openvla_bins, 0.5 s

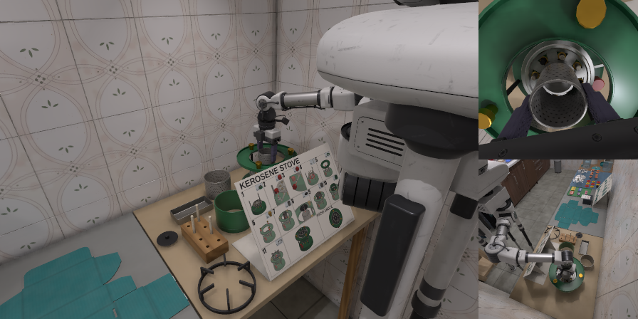R 114 -18 1107, 5 89 45, 60 34 -73, 69. Base. Camera 671, -5 -89 -45

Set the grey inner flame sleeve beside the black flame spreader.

125 78 103 128 128 128 145 128 128 128
